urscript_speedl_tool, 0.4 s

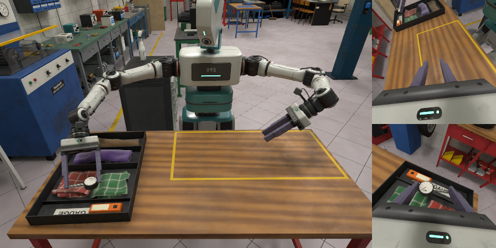R -392 617 595, 18 65 -74, -95 -8 -30, 99. L 324 556 784, -74 67 5, 14 9 99, 40. Base. Camera 1535, -1 53 85, 100 2 0

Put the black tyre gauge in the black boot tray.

speedl(in_tool([0.018, 0.090, 0.082, -0.35, -0.04, 0.20]), a=5) # right
rq_move(67) # right
speedl(in_tool([0.000, 0.000, 0.000, 0.00, 0.00, 0.00]), a=5) # left
rq_move(175) # left
set_base([0.000, 0.000, 0.000])
